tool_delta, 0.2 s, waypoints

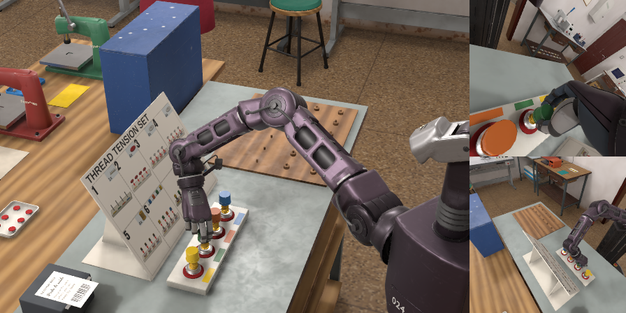R -91 1046 1204, 0 100 1, 27 0 -96, 22, tips 13 21 104, 20 56 106, 5 56 105, -8 34 53, -18 33 48. Base. Camera 1127, -1 57 82, 100 2 0

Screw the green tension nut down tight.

R499501500500500511484t503532487i498482494m500484493r500500499l500500498 B500500500
